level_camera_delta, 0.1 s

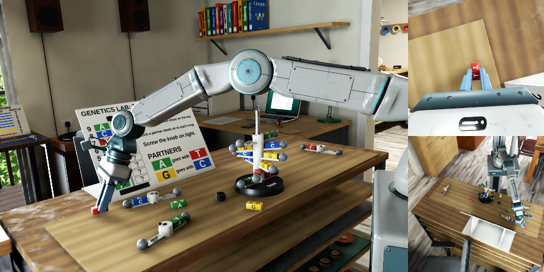R -290 367 860, -37 91 -20, -51 -1 86, 17. Camera 401, -1 22 98, 100 6 0

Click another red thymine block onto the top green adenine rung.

R518470505500515500483
